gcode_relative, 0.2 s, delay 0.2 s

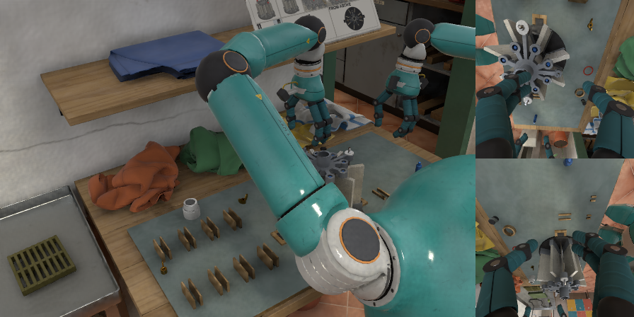R 428 -252 193, 0 26 -97, -100 0 0, 53, tips 0 -36 145, 12 35 146, -12 35 146. L 470 -14 240, 0 0 -100, 100 4 0, 81, tips 0 54 146, 12 -44 147, -12 -46 147. Base. Camera -257 574 753, 74 -41 -53, -51 -86 -6

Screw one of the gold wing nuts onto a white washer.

T1 G91 G1 X0.0 Y0.0 Z0.0 A0.0 B0.0 C0.0 S53.6
T2 G91 G1 X16.6 Y23.0 Z-2.0 A0.0 B-0.1 C1.3 S51.0
T2 M100 (thumb) 0.0 -5.2 0.0
T2 M100 (index) 0.0 6.1 0.0
T2 M100 (middle) 0.0 7.5 0.0
